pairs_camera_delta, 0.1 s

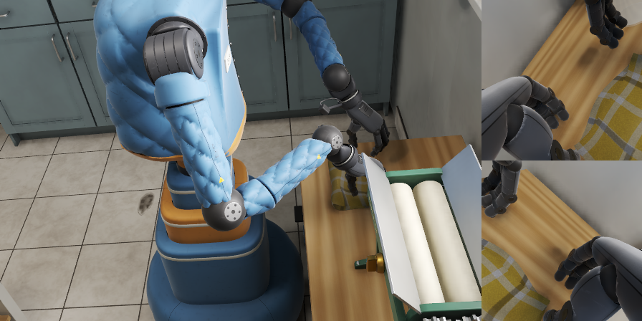R 321 76 1386, 9 74 67, 100 -9 -4, 39, tips 17 19 123, 26 75 125, 6 75 125, -15 75 121. L 346 -37 1509, 6 71 70, -87 -30 38, 40, tips 17 -19 124, 26 -75 124, 6 -75 125, -15 -75 121. Camera 1080, -12 -73 -67

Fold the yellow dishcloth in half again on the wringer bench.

R: position x=-16 y=-1 z=-10 rotation rx=+0.0 ry=+1.3 rz=-2.9 grip=+1 thumb thumb_x=+0 thumb_y=+0 thumb_z=+0 index index_x=+0 index_y=+0 index_z=+0 middle middle_x=+0 middle_y=+0 middle_z=+0 ring ring_x=+0 ring_y=+0 ring_z=+0 | L: position x=-3 y=-8 z=-5 rotation rx=+1.1 ry=+6.6 rz=+6.1 grip=+1 thumb thumb_x=+0 thumb_y=+0 thumb_z=+0 index index_x=+0 index_y=+0 index_z=+0 middle middle_x=+0 middle_y=+0 middle_z=+0 ring ring_x=+0 ring_y=+0 ring_z=+0
